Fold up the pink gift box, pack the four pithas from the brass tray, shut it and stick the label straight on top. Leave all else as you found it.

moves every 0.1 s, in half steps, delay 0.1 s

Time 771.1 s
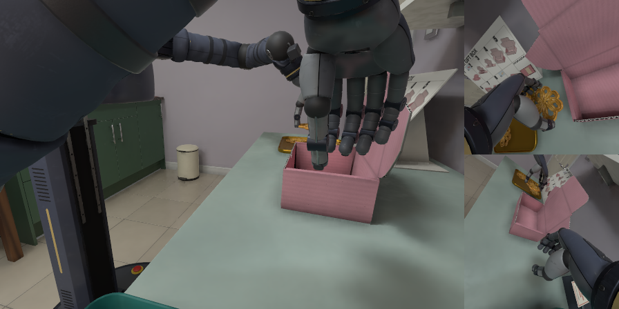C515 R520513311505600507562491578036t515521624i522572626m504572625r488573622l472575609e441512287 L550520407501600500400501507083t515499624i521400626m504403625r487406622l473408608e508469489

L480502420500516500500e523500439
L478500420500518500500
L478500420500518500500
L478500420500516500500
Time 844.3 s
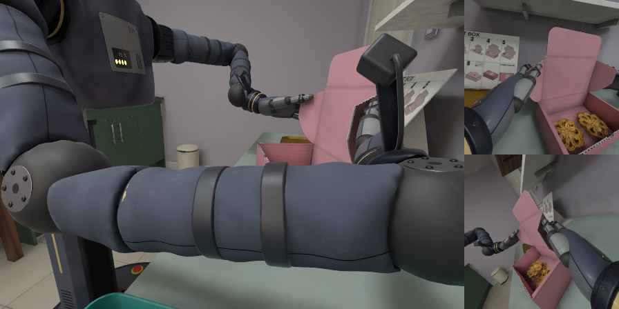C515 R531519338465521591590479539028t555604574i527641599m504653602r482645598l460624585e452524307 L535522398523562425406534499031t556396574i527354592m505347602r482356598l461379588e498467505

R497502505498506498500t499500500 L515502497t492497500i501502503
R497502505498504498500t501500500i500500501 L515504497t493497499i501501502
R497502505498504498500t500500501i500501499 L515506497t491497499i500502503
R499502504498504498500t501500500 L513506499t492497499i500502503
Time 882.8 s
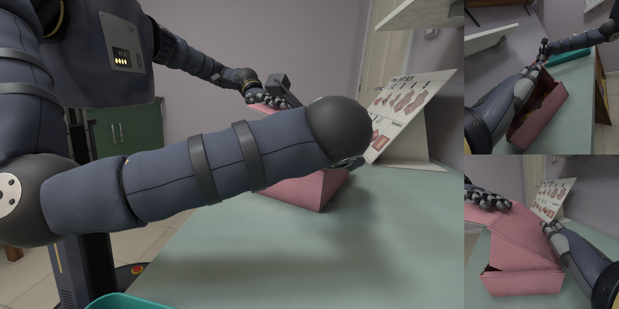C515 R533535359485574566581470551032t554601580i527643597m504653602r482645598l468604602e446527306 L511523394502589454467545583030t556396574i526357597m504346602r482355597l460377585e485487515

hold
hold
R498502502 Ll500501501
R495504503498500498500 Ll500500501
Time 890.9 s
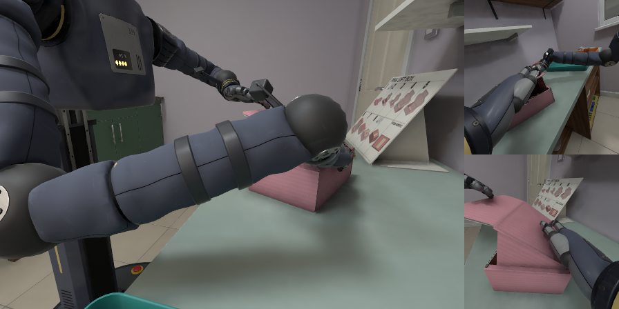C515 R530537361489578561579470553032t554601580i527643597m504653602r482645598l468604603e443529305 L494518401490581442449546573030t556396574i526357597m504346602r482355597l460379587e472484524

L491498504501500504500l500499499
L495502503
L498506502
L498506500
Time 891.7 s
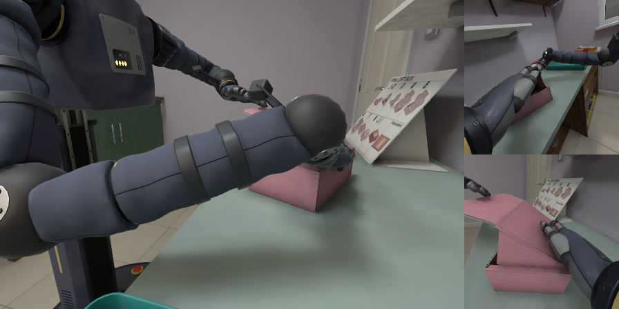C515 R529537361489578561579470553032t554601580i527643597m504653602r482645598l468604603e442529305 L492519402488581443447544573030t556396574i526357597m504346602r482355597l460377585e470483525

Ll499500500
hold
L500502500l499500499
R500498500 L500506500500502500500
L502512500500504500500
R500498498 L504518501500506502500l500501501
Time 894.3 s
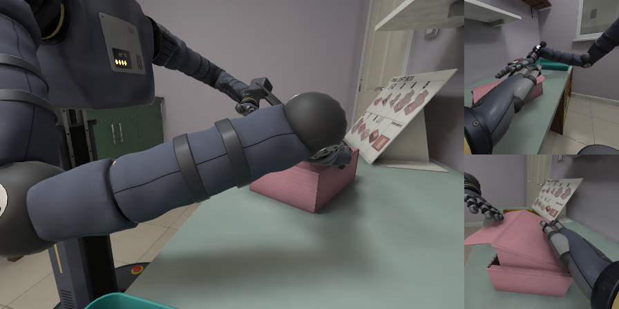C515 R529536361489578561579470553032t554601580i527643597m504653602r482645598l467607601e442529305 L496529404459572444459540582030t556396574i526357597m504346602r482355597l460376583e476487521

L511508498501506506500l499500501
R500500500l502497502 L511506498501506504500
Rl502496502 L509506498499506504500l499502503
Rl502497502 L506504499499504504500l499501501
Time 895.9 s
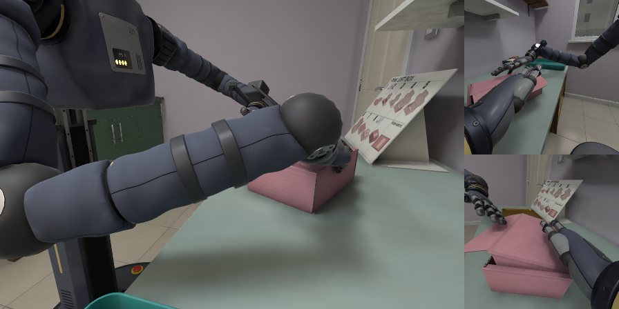C515 R530537361493580559579468553032t554601579i527643597m504653602r482645598l467597606e442529305 L499531403451570447462538584030t556396574i526357597m504346602r482355597l461378586e479490517

R500514500486506481500l503510494 Ll498499496
R502514500486504481500l502510494 Ll499499497
R502512500486502481500l499504498
R500508500485500483500l498499500 Ll499499499
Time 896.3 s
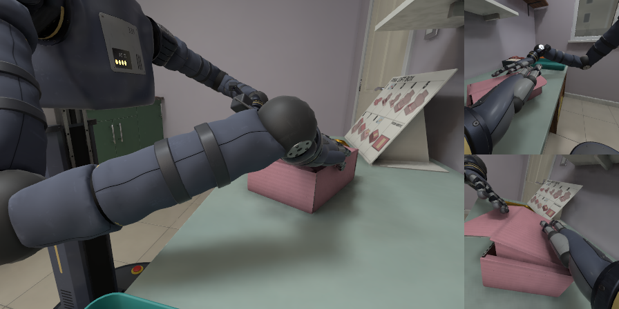C515 R530541361507587550576463554032t554601580i527643597m504653602r482645598l470606601e437531304 L499531403451570447462538585030t556396574i526357597m504346602r482355597l459376580e479490517

R500506498487498483500l498496502 Ll499500501
R500506500487498483500
R500504500490500488500l500496502 Ll500501502
Rl500496502 L500500500500500500500l500501502
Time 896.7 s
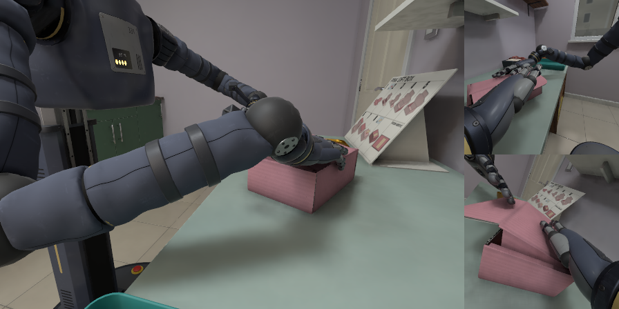C515 R531542361517590541570460559032t554601580i527643597m504653602r482645598l468603602e435532304 L499531403451570447462538584030t556396574i526357597m504346602r482355597l459375580e479490517

L500492498501498496500l500501502
R500502500l500498501 L501480496502496492500l500501503
L499474494502494488500l500502503
L500474490503492484500
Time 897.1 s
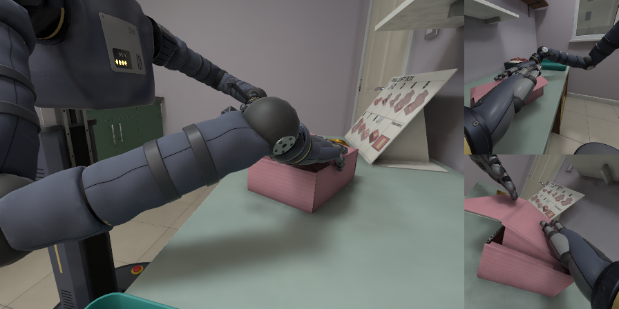C515 R531542361519590540570459559032t554602579i527643597m504653602r482645598l468599604e434532303 L499528403456572447462539584030t556396574i526357597m504346602r482355597l460376583e479489518

Rl500500501 L505480487504490480500
L508484481502490478500
Rl500501500 L508486479503490476500
Rl500504498 L509488477503488476500
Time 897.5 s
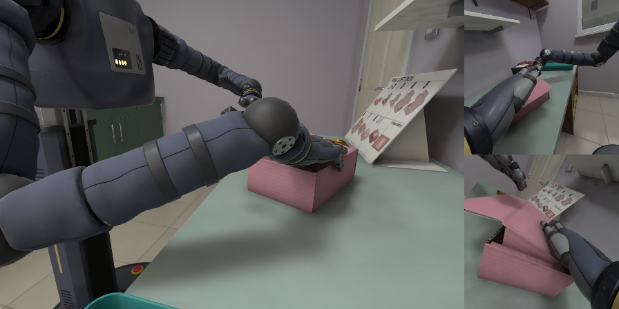C515 R531542361518590540570459559031t554602579i527643597m504653602r482645598l468600605e434532304 L501524399471579446462543582030t556396574i526357597m504346602r482355597l460378585e480485519

L510488480504488478500
L508490483504492482500
L505490485502494482500
L505490485502492480500
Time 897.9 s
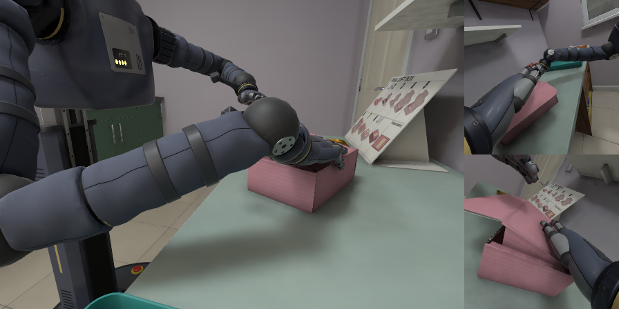C515 R531542361518590540570459559031t554602579i527643597m504653602r482645598l468603603e434532304 L503522395487583446463546581030t556396574i526357597m504346602r482355597l460378585e484479517

L508488481502488478500
L512488480503486476500
L513488478503486474500
L510488480503488476500
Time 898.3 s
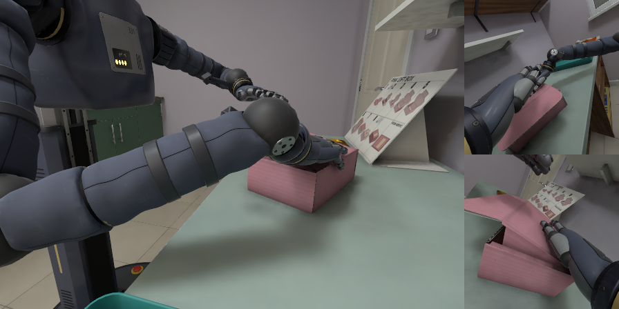C515 R531542361518590540570459559031t554602579i527643597m504653602r482645598l468603603e434532304 L506520391506585447465551578030t556396574i526357597m504346602r482355597l460378585e484487515

L510488484504490480500
L506492489503494486500
L504496491500496490500
L503498495499496494500
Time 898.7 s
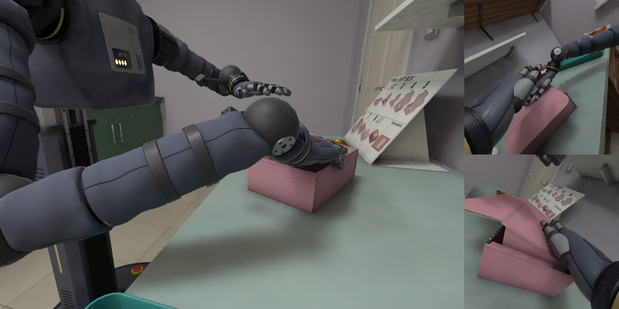C515 R531542361518590540570459559031t554602579i527643597m504653602r482645598l468603603e434532304 L508518388520584450466554577030t556396574i526357597m504346602r482355597l460378585e485494511

hold
hold
Lt503502500
Lt503506502
Lt510509503
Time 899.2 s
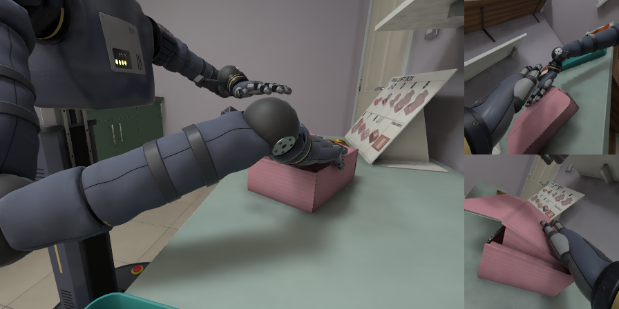C515 R531542361518590540570459559031t554602579i527643597m504653602r482645598l468603603e434532304 L508517387522584450466555576030t556397574i526357597m504346602r482355597l460378585e485496510

Lt531523503
Lt532524502
Lt528527502
Lt519531504
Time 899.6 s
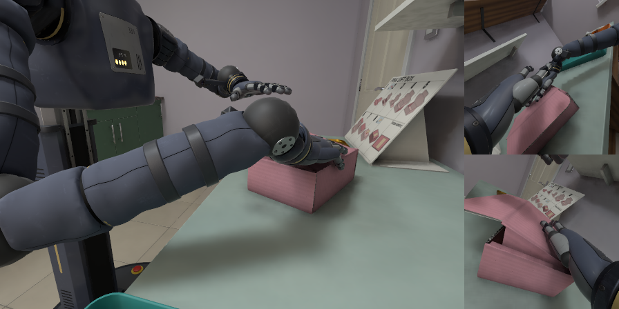C515 R531542361518590540570459559031t554602579i527643597m504653602r482645598l468603603e434532304 L508517387522584450466555576049t583416578i526357597m504346602r482355597l460378585e485496510

Lt513528504
Lt509530505
Lt505534505
Lt501534506
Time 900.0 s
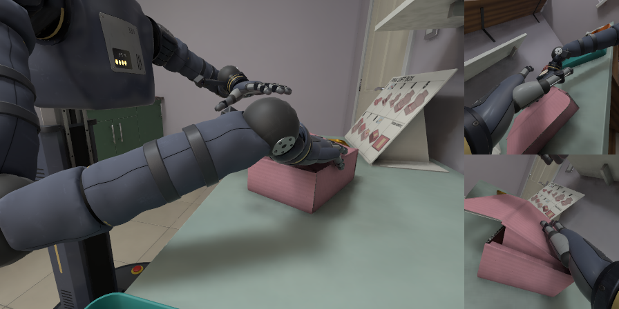C515 R531542361518590540570459559031t554602579i527643597m504653602r482645598l468603603e434532304 L508517387522584450466555577084t602450583i526357597m504346602r482355597l460378585e485496510

Lt498534504
Lt496528502
Lt490524506i499501502m500501501
Lt472528515i497505505m500503502r501502502l501500500
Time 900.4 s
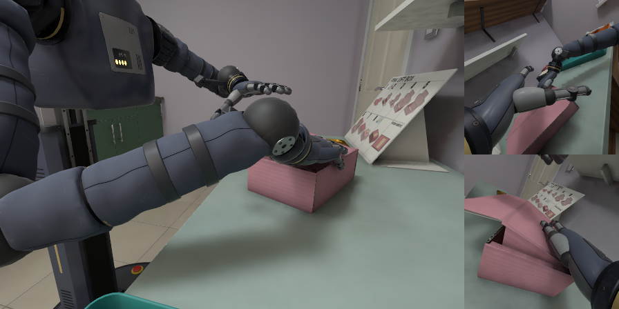C515 R531542361518590540570459559031t554602579i527643597m504653602r482645598l468603603e434532304 L508517387522584450466555577096t602491589i526357597m504346602r482355597l460378585e485496510

Lt447532519i496510508m500514506r503507505l504500501
Lt429528513i496511508m500519505r504508505l507498499
Lt441519502i497508505m500518502r504508504l508499500
Lt467508496r502504501l506500500
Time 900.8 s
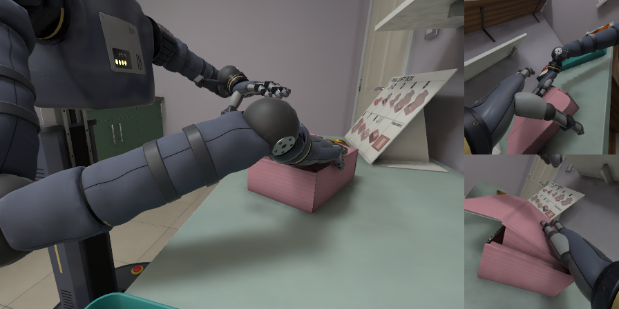C515 R531542361518590540570459559031t554602579i527643597m504653602r482645598l468603603e434532304 L508517387522584450466555577096t550528611i523366605m504360608r485362602l463377585e485496510

Lm500503500r501504501l504500500
Lt496501498r501504501
Lt491497502l500498498
Lt485486510
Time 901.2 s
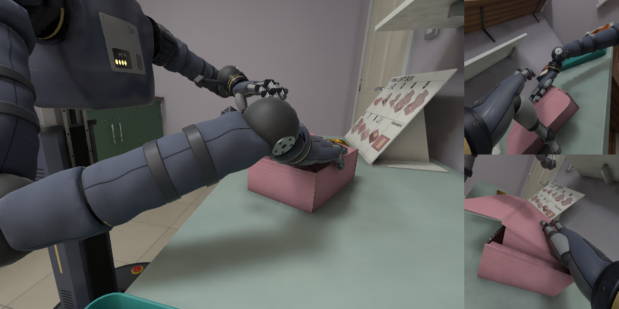C515 R531542361518590540570459559031t554602579i527643597m504653602r482645598l468603603e434532304 L508517387522584450466555577096t517536607i521370607m504369608r487368604l470376585e485496510

Lt488485510
Lt489487507
Lt493492503
hold
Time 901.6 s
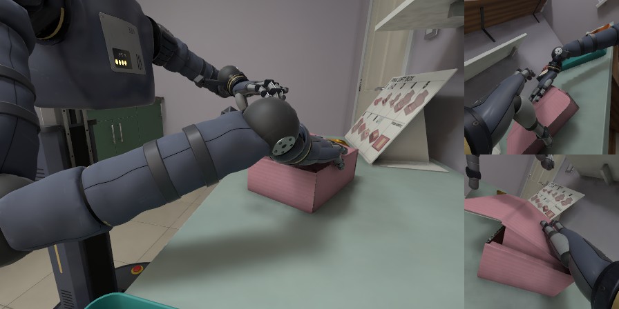C515 R531542361518590540570459559031t554602579i527643597m504653602r482645598l468603603e434532304 L508517387522584450466555577096t502522617i521370607m504369608r488370605l469375583e485496510

hold
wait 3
L502502498t513510496i500504503m500504503r500503503l501503504
L505504497t515518489i501500500m500500499r499500500l500500501
L507506493i500499499m500499499r500499499
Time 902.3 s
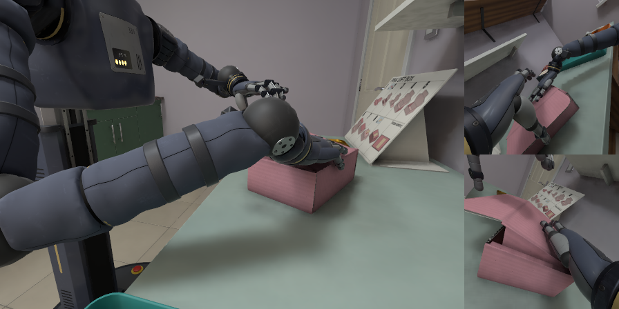C515 R531542361518590540570459559031t554602579i527643597m504653602r482645598l468603603e434532304 L508517387522584450466555577096t500520618i521371607m504370609r488370605l469375584e485496510

L510508492t505509492m500498498
L510508490t504503497
L510508490
L510508490t502501499
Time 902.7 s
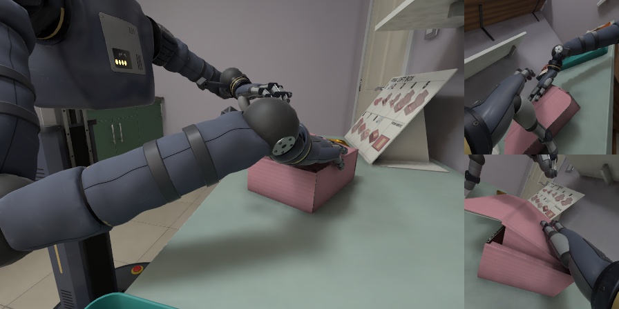C515 R531542361518590540570459559031t554602579i527643597m504653602r482645598l468603603e434532304 L510519385522584450466555577096t513536607i521370607m504370608r488369604l470376585e486498508

L510508490
L510506490
L512504490
L512504490
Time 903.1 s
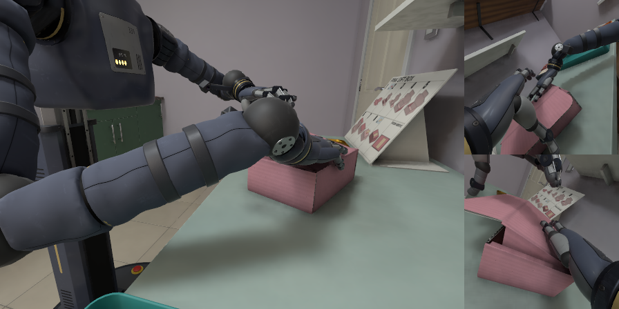C515 R531542361518590540570459559031t554602579i527643597m504653602r482645598l468603603e434532304 L512521383522584450466555577096t515536606i521370606m504370608r488369604l470376585e487499506

L510502492
L507502495
L505502497
hold
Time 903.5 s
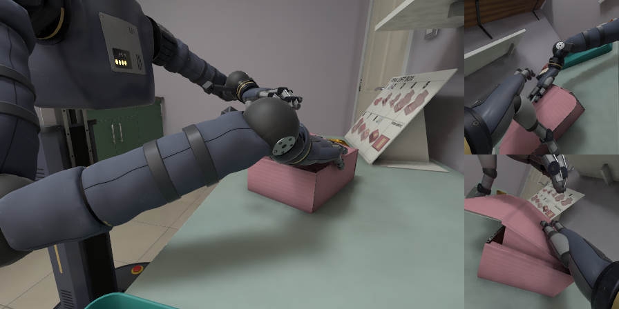C515 R531542361518590540570459559031t554602579i527643597m504653602r482645598l468603603e434532304 L515521381522584450466555577096t515536606i521370606m504370608r488369604l470376585e489500504

hold
hold
R500500500 L498500500500500498500
L498500498499500496500
R502500500500498500500 L499502496495500495500
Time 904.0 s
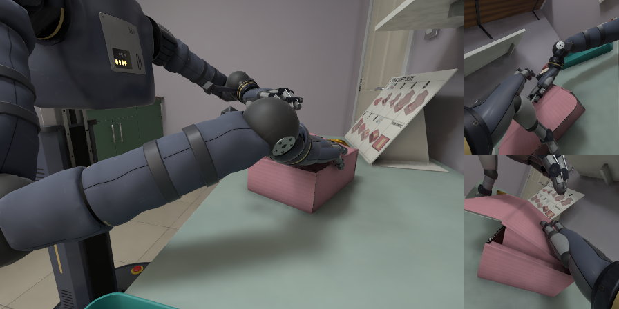C515 R531542361518590540570459559031t554602579i527643597m504653602r482645598l468603603e434532304 L515522381523584450467555577096t515536606i521370606m504370608r488369604l470376585e489500504

L497502495493500494500
R502500500500500502500 L498502498491500492500
R500500500502500502500 L498502498490500488500
R500500500502500502500 L500504498490500488500
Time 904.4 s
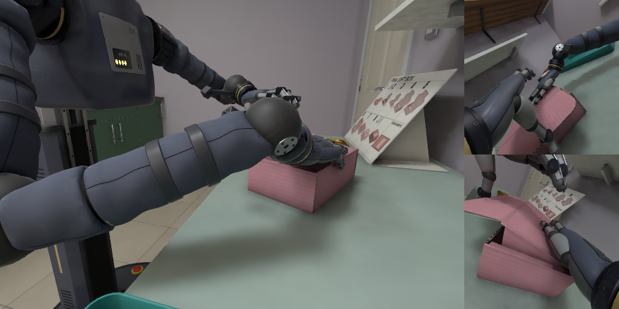C515 R531542361518590540570460559031t554602579i527643597m504653602r482645598l468603603e435531304 L514522380526580446469560574096t515537606i521370606m504370608r488369604l470376585e486504504

R500500502502500502500 L498504500490500490500
R500498502503500505500 L500502500490500490500
R500498502505500505500 L500500498490500490500
R500498502505500505500l500499501 L502500498490500488500
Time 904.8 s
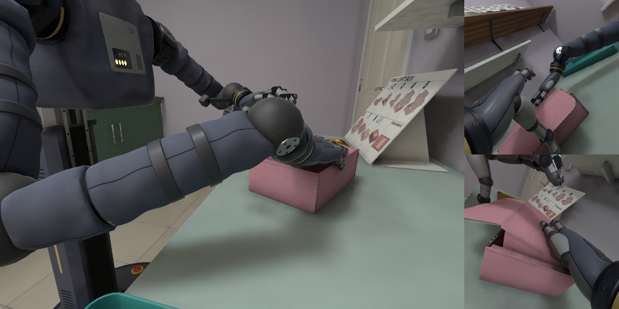C515 R531542361515589542571460558032t554601579i527643597m504653602r482645598l468604603e436531304 L514522380533573441475567569096t515537606i521370606m504370608r488369604l470376585e481509505

R500498502505500505500 L502500498490500488500
R500496502505500507500l502498501 L503498496492500490500
R498496502506500509500l503498501 L503496496492500490500t499499501
R498496502507500507500l504497502 L505494497492500490500
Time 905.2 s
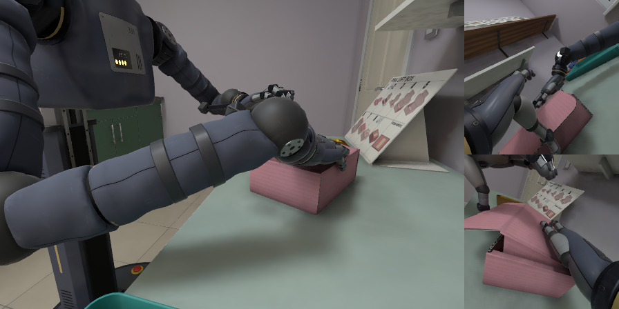C515 R531541361512588546573461556032t554601579i527643597m504653602r482645598l466604603e436531304 L515521380538567436480574565096t516537606i521370606m504370608r488369604l470376585e476514504

R498498502505500505500l505495502 L504494499493500493500t498499501
R498498502503500505500 L502496498495500495500
R497500504503500505500l504495503 L503498496497500495500
R495502503l503499500
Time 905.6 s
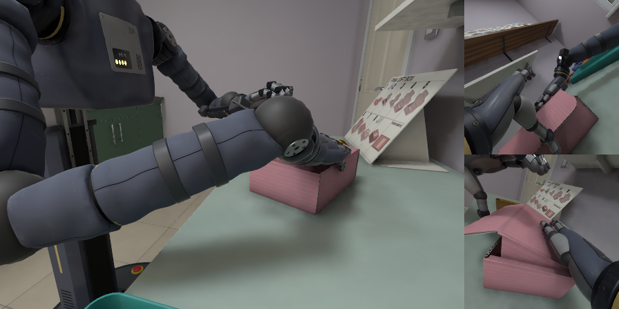C515 R531540361508587549575462554032t554601579i527643597m504653602r482645598l469601604e437531304 L515520380542562433483577561096t516537606i521370606m504370608r488369604l470376585e472518504

Rl502502499 Lt497499500
Rl502503498
Lt497499501
hold
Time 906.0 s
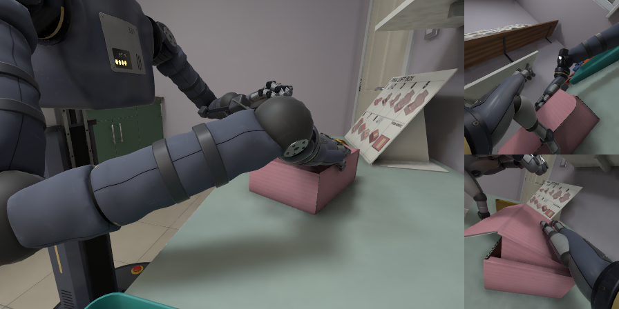C515 R531540362507586550576463553032t554601579i527643597m504653602r482645598l468604602e437531304 L515520379542561433484578561096t515537605i521370606m504370608r488369604l470376585e472518504

hold
R498500502500498502500l502501500 L505498497
R498498502501498504500l501500500 L505496495496502497500t497499501
R500496502503498505500 L506496491
R499494504505500505500l502497502 L506496491
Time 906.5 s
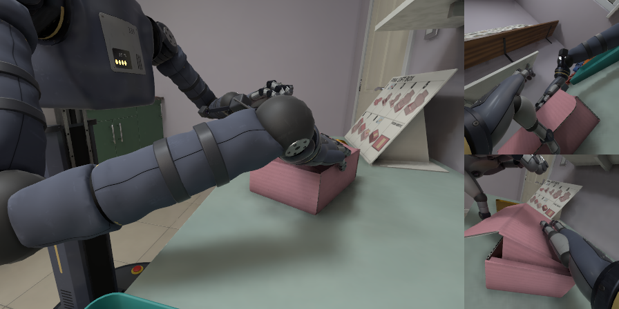C515 R530540362506586551577464553032t554601579i527643597m504653602r482645598l467605602e437531304 L515519379542560433484578560096t515536606i521370606m504370608r488369604l470376585e472518503

R497494505505500505500l504495503 L508496491498500498500
R495496505505498505500l505494503 L508496491
R497496504507498507500l505493504 L510496492498500498500
R497496504507498507500l505493503 L512494492496502497500t498499500
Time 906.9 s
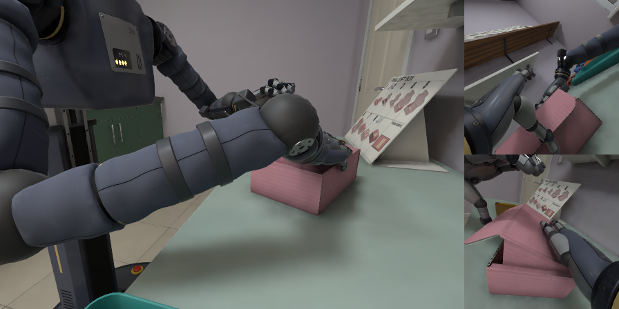C515 R530539362503584554578465551032t554601579i527643597m504653602r482645598l466604603e438531304 L516519378543560432485579560096t515536607i521370606m504370608r488369604l470376585e473519502

R497498504505500507500l504495502 L510494490
R497498504505500507500l504495502 L510494490498500498500
R497500504507498507500l503495502 L510496492498500498500
R497500504507498507500 L510498492
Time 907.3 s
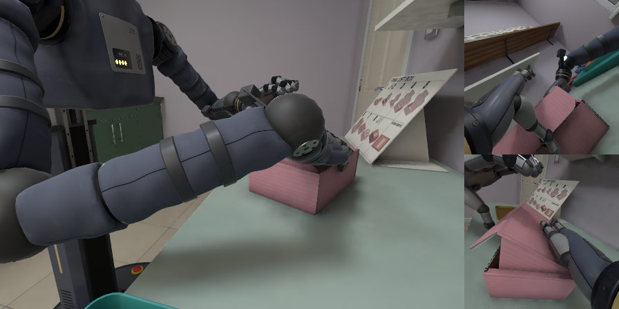C515 R530538362499582558581467549032t554601579i527643597m504653602r482645598l468602603e439530305 L518517376543559432486579559096t514537606i521370606m504370608r488369604l470376585e475519500

R497500504505500507500 L510498490
R495500503505500507500 L510498490
R495500503505498507500 L508498491
R497502504503498505500 L506500493
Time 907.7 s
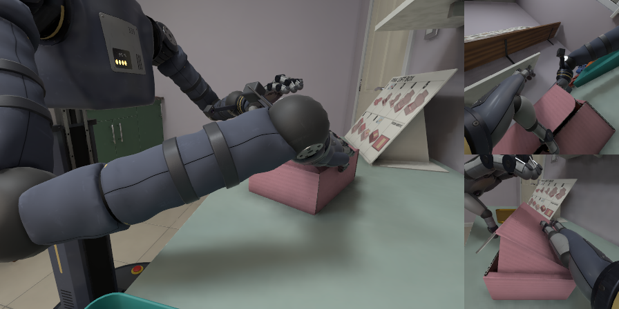C515 R530537362495579561583468547032t554601579i527643597m504653602r482645598l469601604e439530305 L520517374544558431486580559096t514537606i521370606m504370608r488369604l470376585e476520498

R497502504501498504500 L505500495t500499501
R497502504l502495503 L505500497
R497502504502498502500
Rl501495503
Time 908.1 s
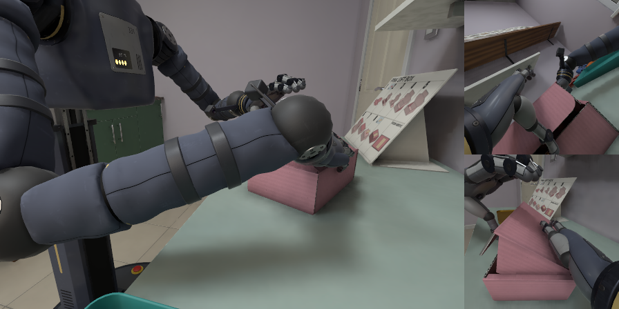C515 R530537362493578562583470547032t554601579i527643597m504653602r482645598l469601604e440530305 L520517374544558431486580559096t514536606i521370606m504370608r488369604l470376585e477520498

Rl499497501
Rl498500500
Rl497504498 L503498496t500499501
Rl498508496 L503496496
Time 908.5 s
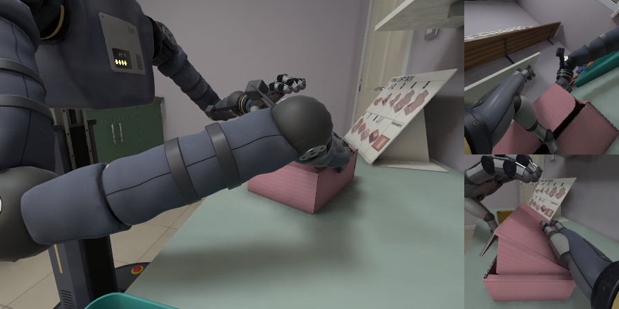C515 R530537363493577563583469547032t554601579i527643597m504653602r482645598l468599605e440530305 L520517374544558431486580559096t515536606i521370606m504370608r488369604l470376585e477520498

R500504502502500502500l500507495 L505494497
R500502500502498502500l503507496 L505492497
R500500500502498502500l505503498 L505492497
R500502500502498502500l505500500 L507492495
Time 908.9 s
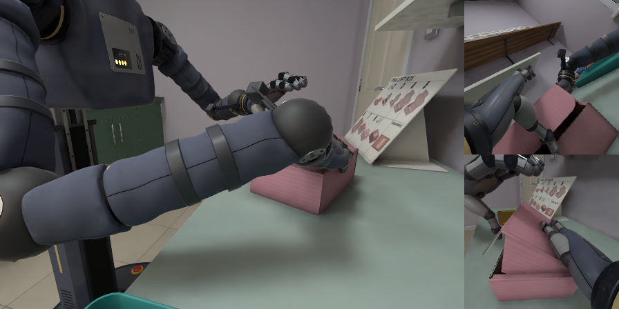C515 R530537363492577564583470547032t554602579i527643597m504653602r482645598l466607601e440530305 L521516373543558431486580559096t516536606i521370606m504370608r488369604l470376585e478519497

R498502502502500502500l504493504 L507492493
R498500502502500502500 L507492493
R498502502502498502500 L507492493t498498501
Rl503497502 L507494493
